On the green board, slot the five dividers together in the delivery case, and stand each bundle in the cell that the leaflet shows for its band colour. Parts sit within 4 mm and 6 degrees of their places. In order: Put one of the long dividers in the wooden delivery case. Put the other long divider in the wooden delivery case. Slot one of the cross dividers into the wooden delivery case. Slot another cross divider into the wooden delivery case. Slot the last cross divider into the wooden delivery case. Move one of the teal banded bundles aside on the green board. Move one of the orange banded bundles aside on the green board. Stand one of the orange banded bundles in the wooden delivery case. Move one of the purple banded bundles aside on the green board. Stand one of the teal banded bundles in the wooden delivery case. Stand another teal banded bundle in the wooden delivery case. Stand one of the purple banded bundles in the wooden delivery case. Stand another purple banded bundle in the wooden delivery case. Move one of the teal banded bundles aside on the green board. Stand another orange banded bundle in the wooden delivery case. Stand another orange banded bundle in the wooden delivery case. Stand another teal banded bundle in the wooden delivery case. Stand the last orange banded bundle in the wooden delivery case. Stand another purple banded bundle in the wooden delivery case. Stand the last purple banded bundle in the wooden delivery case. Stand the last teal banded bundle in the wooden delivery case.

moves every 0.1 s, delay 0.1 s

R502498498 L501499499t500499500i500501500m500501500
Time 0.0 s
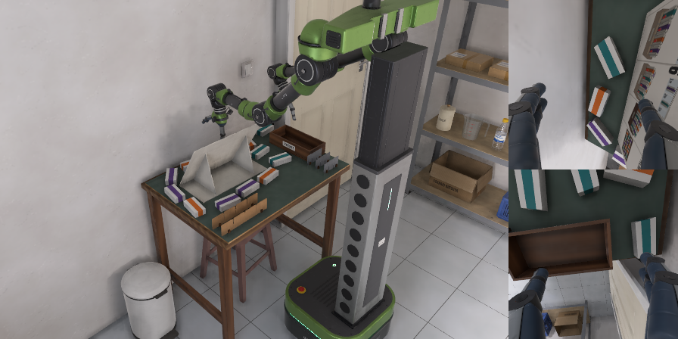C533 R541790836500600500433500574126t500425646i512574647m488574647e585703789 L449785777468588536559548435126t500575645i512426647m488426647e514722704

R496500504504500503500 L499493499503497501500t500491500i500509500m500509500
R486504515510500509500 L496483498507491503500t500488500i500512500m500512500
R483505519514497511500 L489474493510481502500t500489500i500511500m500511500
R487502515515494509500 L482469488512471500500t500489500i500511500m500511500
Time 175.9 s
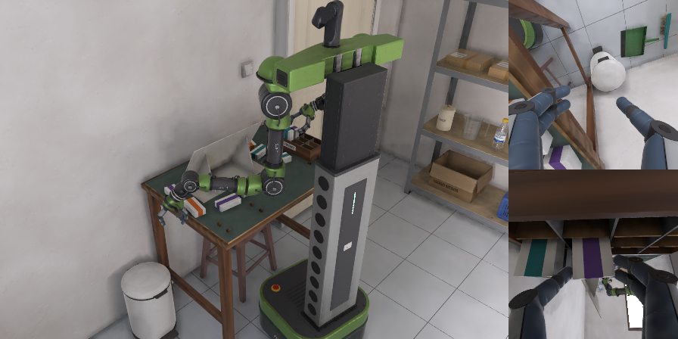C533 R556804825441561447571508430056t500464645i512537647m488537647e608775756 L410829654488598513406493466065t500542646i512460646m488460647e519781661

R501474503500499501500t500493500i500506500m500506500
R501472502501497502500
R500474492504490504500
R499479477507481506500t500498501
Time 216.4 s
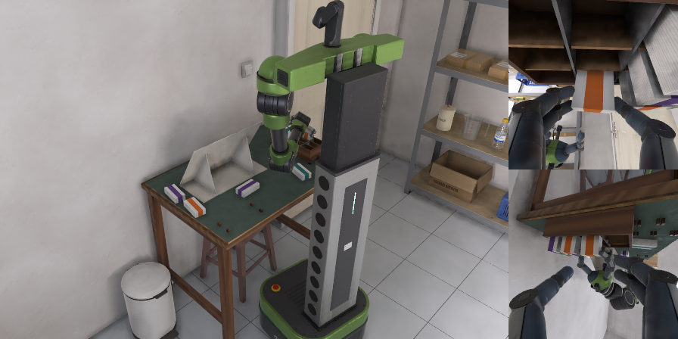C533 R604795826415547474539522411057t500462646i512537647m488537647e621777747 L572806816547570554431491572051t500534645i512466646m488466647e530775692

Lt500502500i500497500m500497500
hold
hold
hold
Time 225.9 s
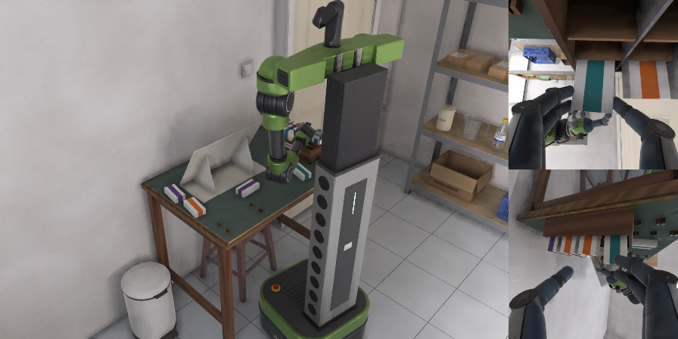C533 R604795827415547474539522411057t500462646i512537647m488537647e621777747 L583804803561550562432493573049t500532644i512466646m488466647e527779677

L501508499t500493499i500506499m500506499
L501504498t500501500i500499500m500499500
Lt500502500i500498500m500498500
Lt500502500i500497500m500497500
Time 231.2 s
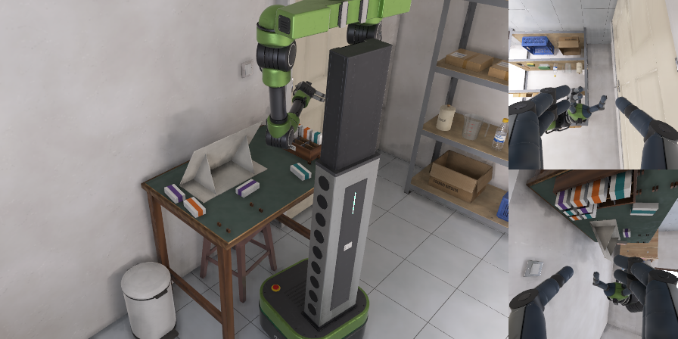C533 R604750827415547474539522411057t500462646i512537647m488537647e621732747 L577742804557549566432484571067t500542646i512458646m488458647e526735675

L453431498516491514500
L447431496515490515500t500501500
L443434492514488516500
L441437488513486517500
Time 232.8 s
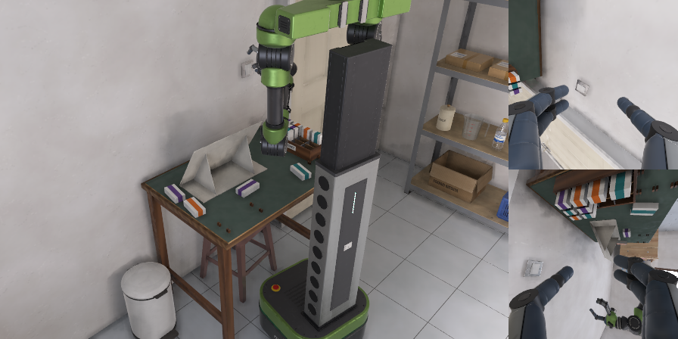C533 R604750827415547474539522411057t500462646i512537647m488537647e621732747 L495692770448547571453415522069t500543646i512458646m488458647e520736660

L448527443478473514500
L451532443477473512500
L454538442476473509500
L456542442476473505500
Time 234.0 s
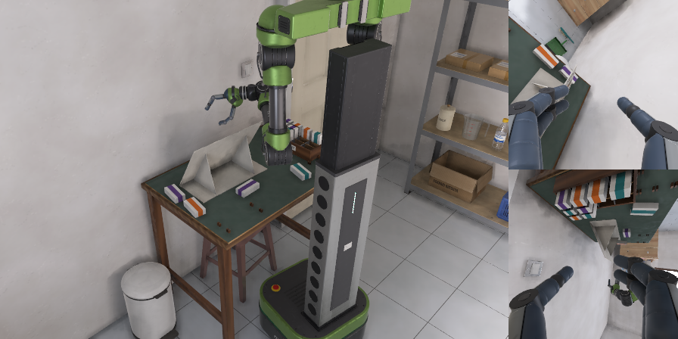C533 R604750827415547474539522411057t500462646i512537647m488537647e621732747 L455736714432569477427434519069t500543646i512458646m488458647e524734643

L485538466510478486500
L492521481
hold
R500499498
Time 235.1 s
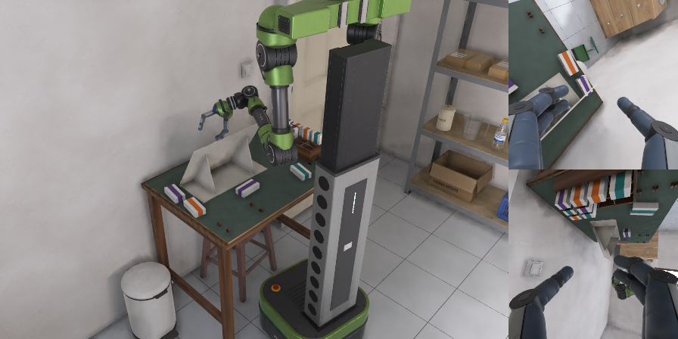C533 R604750826415547474539522411057t500462646i512537647m488537647e621732747 L451746706446579471418443499069t500543646i512458646m488458647e526734644

hold
L494514487507490495500
L489529475515479490500
L485538467522471487500
L486540467525468487500
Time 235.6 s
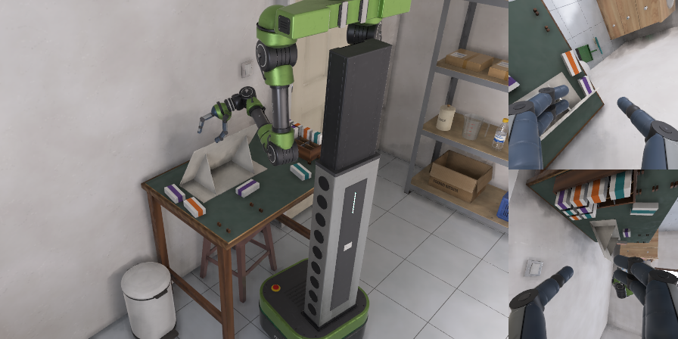C533 R604750827415547474539522411057t500462646i512537647m488537647e621732747 L449752701455585473416449483069t500543646i512458646m488458647e528734646

L488537469526467488500
L489535471526466489500
L490533473526465490500
L491532475526465491500
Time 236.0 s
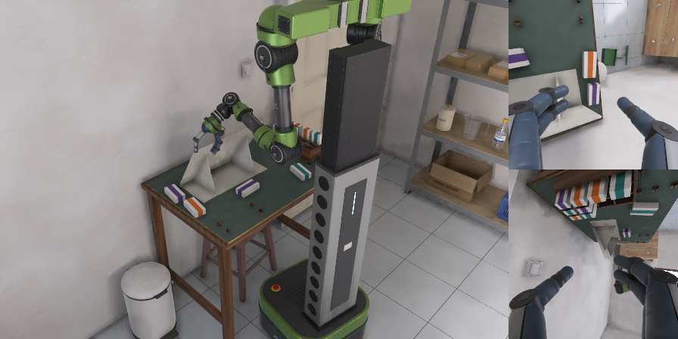C533 R604750826415547474539522411057t500462646i512537647m488537647e621732747 L445765692475596487425472440069t500543646i512458646m488458647e531735650

L493531477526464492500
L493530478525464493500
L494528480525463493500
L495527481524463493500
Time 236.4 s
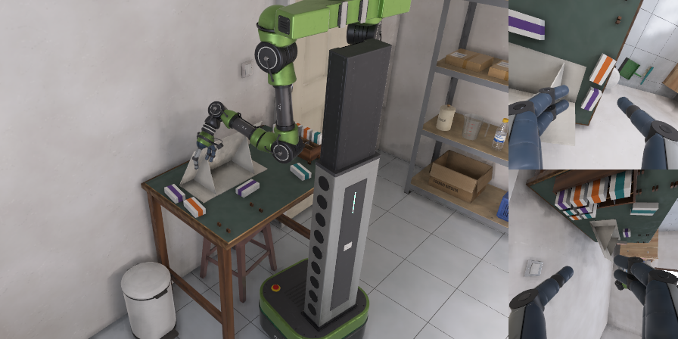C533 R604750826415547474539522411057t500462646i512537647m488537647e621732747 L443775685486599508454501411069t500543646i512458646m488458647e533735654

L495526482524462493500
L496526482523462493500
L496525484523462492500
L497524485522461492500
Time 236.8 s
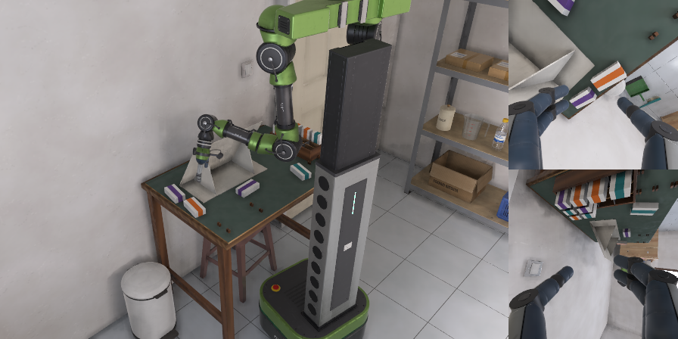C533 R604750826415547474539522411057t500462646i512537647m488537647e621732747 L442784680485595529496529404069t500543646i512458646m488458647e533735658

L498524486522461491500
L498524486522461491500
L498524487521461490500
L498523488520461489500
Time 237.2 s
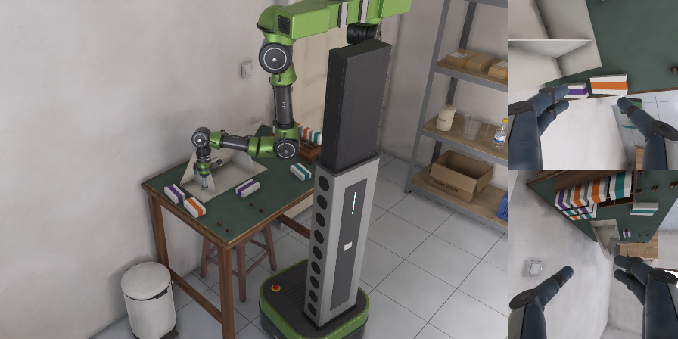C533 R604750826415547474539522411057t500462646i512537647m488537647e621732747 L441792677478587544540550423069t500544646i512458646m488458647e532735660

L499522489520461487500
L499522489520461486500
L499522490521462485500
L499522491520462484500
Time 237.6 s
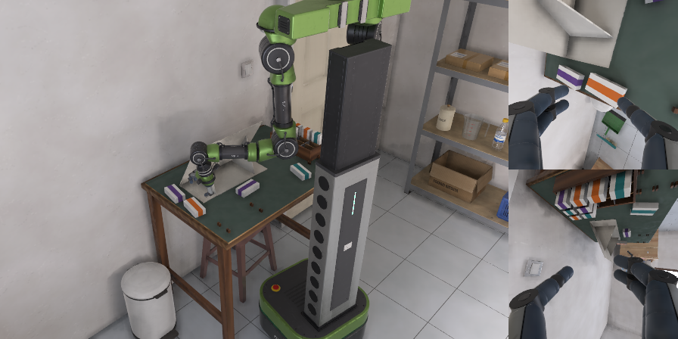C533 R604750826415547474539522411057t500462646i512537647m488537647e621732747 L440799673468580552574555461069t500543646i512458646m488458647e529735662

L499522492520463483500
L500522492520464482500
L500521493519467482500
L500519494518470482500
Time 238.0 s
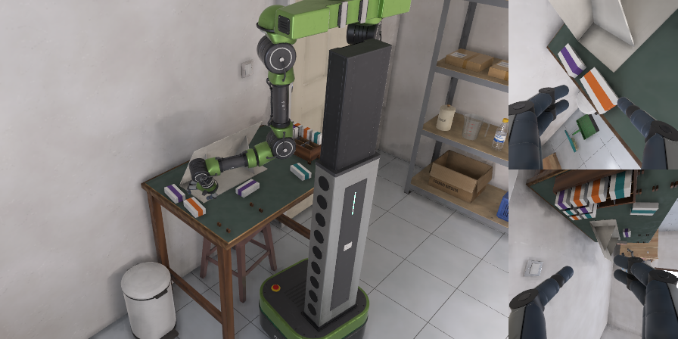C533 R604750826415547474539522411057t500462646i512537647m488537647e621732747 L439806671460574554590542508069t500543646i512458646m488458647e525736662

L500516495515475484500
L500515496513480485500
L499513497512483487500
L500513498511485487500
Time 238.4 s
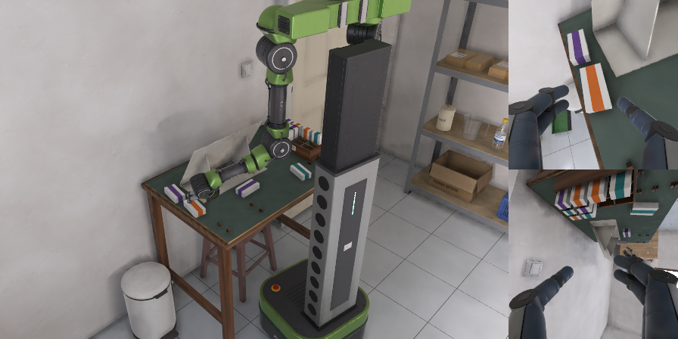C533 R604750826415547474539522411057t500462646i512537647m488537647e621732747 L439812670458572555590522539069t500543646i512458646m488458647e520736661

L500512498511485487500
L500512498510486488500
L500508498508490491500
L500504498
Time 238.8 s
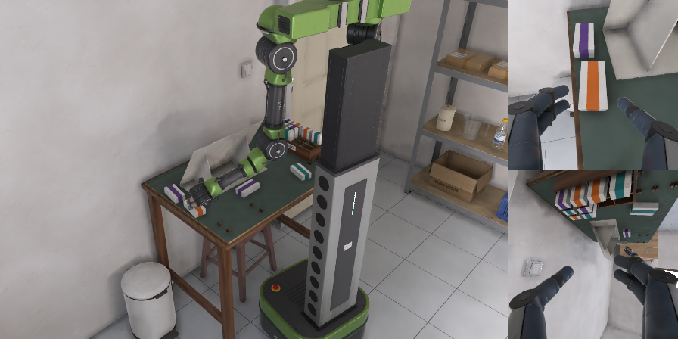C533 R604750826415547474539522411057t500462646i512537647m488537647e621732747 L439816670459571557583503555069t500543646i512458646m488458647e516736659

hold
hold
hold
hold
hold
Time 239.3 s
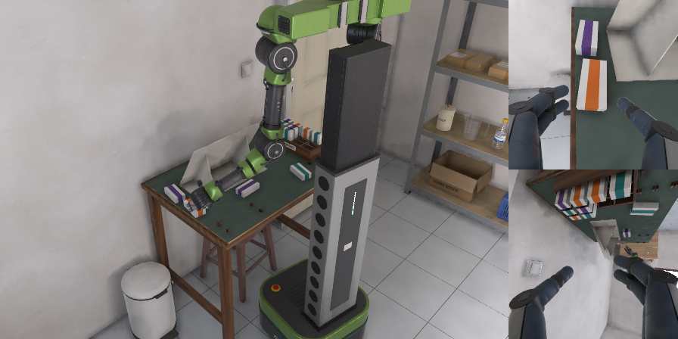C533 R604750826415547474539522411057t500462646i512537647m488537647e621732747 L439817670460571558582500557069t500543646i512458646m488458647e515736659

L501500499
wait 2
L499508502
L497517505500499501500
L496524505
L497526503
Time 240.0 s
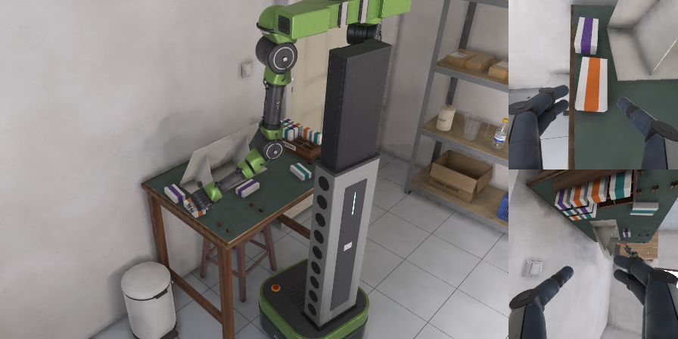C533 R604750826415547474539522411057t500462646i512537647m488537647e621732747 L438821671459571558581500558069t500543646i512458646m488458647e513736658

L499523501
L500519499t500496500i500504500m500504500
L501512499t500495500i500505500m500505500
Li500505500m500505500
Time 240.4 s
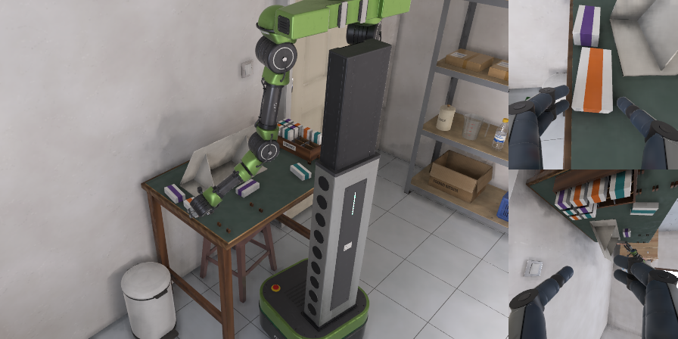C533 R604750826415547474539522411057t500462646i512537647m488537647e621732747 L438828671459570558581500558064t500541646i512460646m488460647e508735656

Lt500495500i500505500m500505500
Lt500495500i500505500m500505500
Lt500495500i500505500m500505500
Lt500495500i500505500m500505500
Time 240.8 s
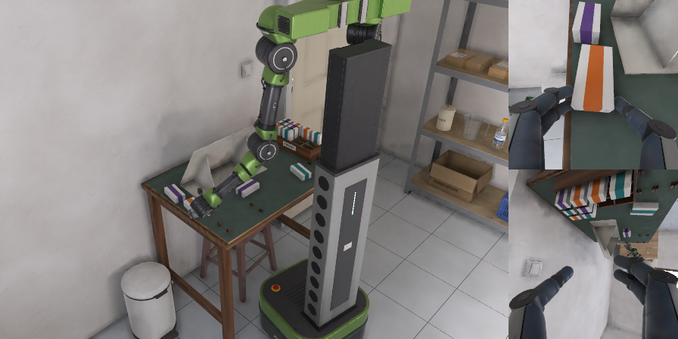C533 R604750826415547474539522411057t500462646i512537647m488537647e621732747 L438828671459571557581500558054t500536646i512465646m488465647e508735656

Lt500499500i500501500m500501500
Lt500489498i500508499m500508499
Lt500478494i500516497m500516497
Lt500471490i500522494m500522494
Li500522494m500522494
Lt500472491i500524494m500524494
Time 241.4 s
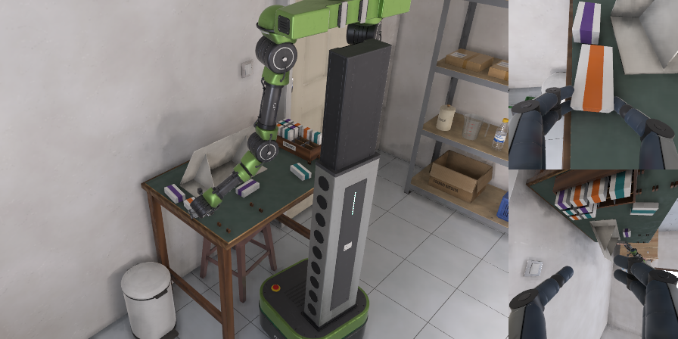C533 R604750826415547474539522411057t500462646i512537647m488537647e621732747 L438828671459571557581500558049t500532645i512466646m488466647e508735656

Lt500473491
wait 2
L500498499
L500490499
L500481499499501500500
L501473500494503501500
L501469501488505501500
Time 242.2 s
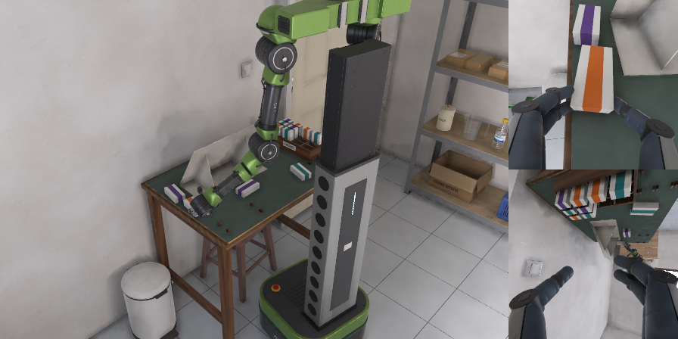C533 R604750826415547474539522411057t500462646i512537647m488537647e621732747 L438825671459571557582501558049t500532645i512466646m488466647e512736658

L503466502481508501500
L504464503474510500500
L505463505468511499500
L506463506464511499500
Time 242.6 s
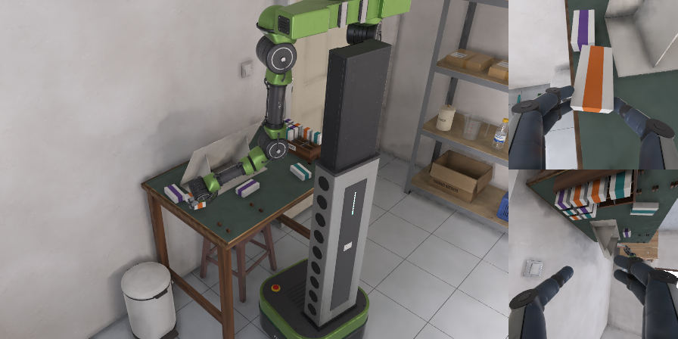C533 R604750826415547474539522411057t500462646i512537647m488537647e621732747 L439816672463581546586511550049t500532645i512466646m488466647e520736661

L508465508463510499500
L510467509463509501500
L512469510464509503500
L514471511465509506500
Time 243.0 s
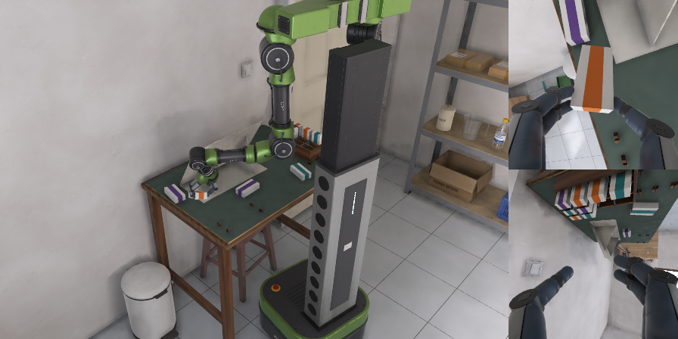C533 R604750826415547474539522411057t500462646i512537647m488537647e621732747 L442804674468594509591529529049t500532645i512466646m488466647e530735660

L516473512467510509500
L518475513469511512500
L520476515472514515500
L522477515475517516500
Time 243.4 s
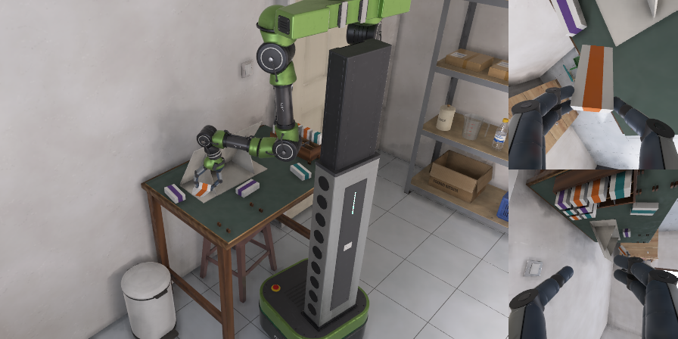C533 R604750826415547474539522411057t500462646i512537647m488537647e621732747 L447795677457588478589545504049t500532645i512466646m488466647e534734654

L524479516479521517500
L524481516483522516500
L518487511489517512500
hold
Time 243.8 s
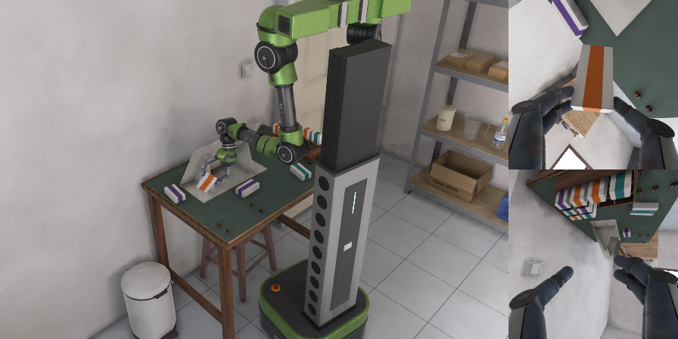C533 R604750826415547474539522411057t500462646i512537647m488537647e621732747 L454788683436571470577558473049t500532645i512466646m488466647e537732643

L503497501498504502500
hold
hold
hold
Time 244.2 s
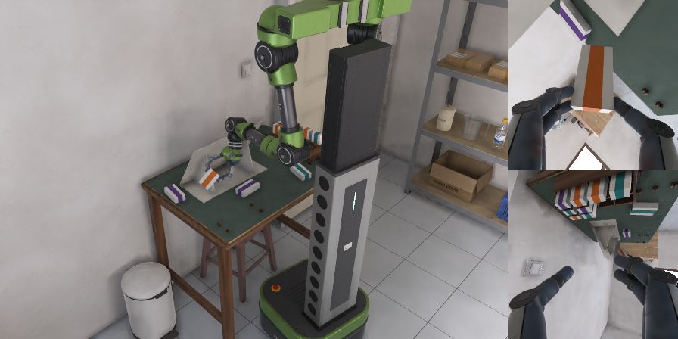C533 R604750826415547474539522411057t500462646i512537647m488537647e621732747 L455786684432568472573559466049t500532645i512466646m488466647e537732641

L509495505497511504500
L519490512494522509500
L527486517492533511500
L529485518493538511500
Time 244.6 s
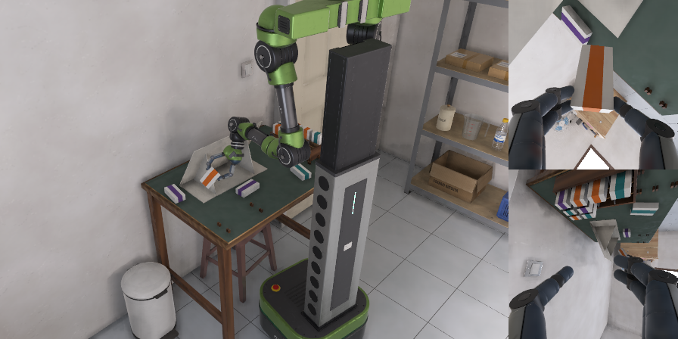C533 R604750827415547474539522411057t500462646i512537647m488537647e621732747 L457785686427565476568561458049t500532645i512466646m488466647e537731637

L529486519494540509500
L529488520495542508500
L530489521495543506500
L531489522495544505500
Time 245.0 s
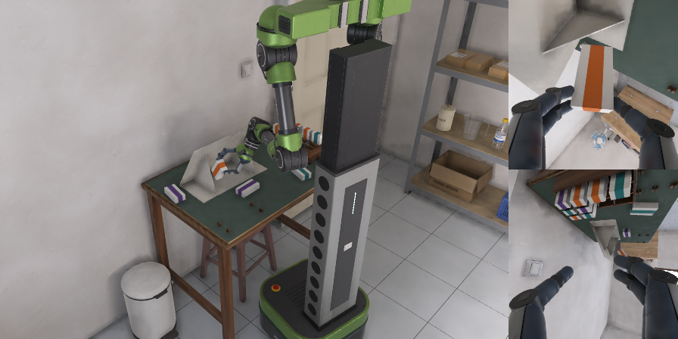C533 R604750826415547474539522411057t500462646i512537647m488537647e621732747 L468780694417554511531562428049t500532645i512466646m488466647e530724617

L532489525495545504500
L534490528495545503500t500474492i500525493m500525493
L536491531495546502500
L538492534495546502500
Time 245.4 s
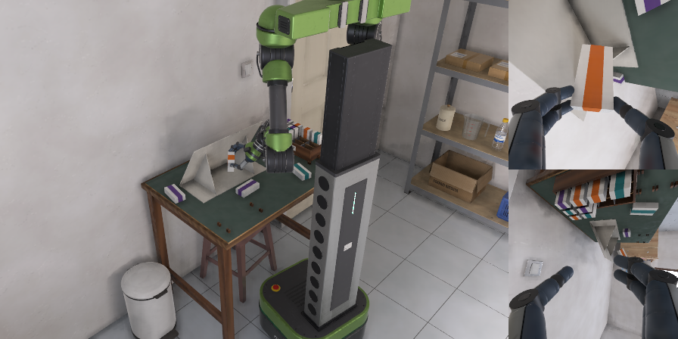C533 R604750826415547474539522411057t500462646i512537647m488537647e621732747 L479777704430553548488558419049t500532645i512466646m488466647e517719606

L540492538496545502500
L543493543497545503500
L545494547497544503500
L547496550498543505500
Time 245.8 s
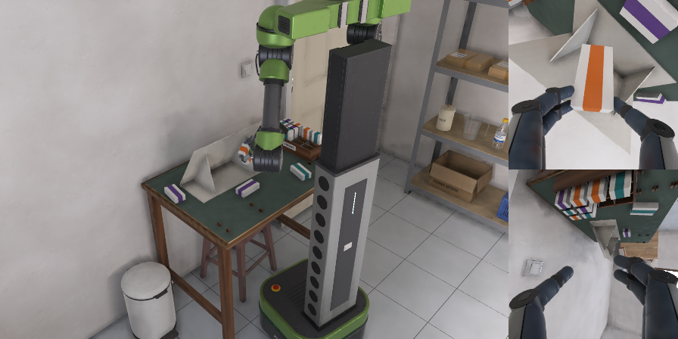C533 R604750826415547474539522411057t500462646i512537647m488537647e621732747 L491774716456554571453554430049t500532645i512466646m488466647e511717605

L549497553498542506500
L550499556499541507500
L550500558500540509500
L550501560501539510500
